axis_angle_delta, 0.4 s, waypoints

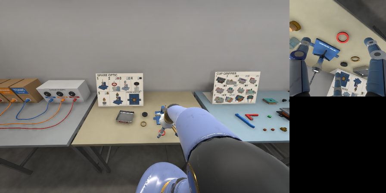R 407 12 938, 37 1 -93, -1 100 1, 142, tips 0 -83 147, 70 41 147, -70 41 147. Base. Camera 26 149 1492, 78 -2 -63, -3 -100 0

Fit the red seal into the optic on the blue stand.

position: -0.1 0.2 -0.9; rotation: 0.02 1.00 0.01 3.1; gripper: 11.9; thumb: 0.0 1.6 -0.1; index: -1.3 -0.8 -0.1; middle: 1.2 -0.7 -0.1
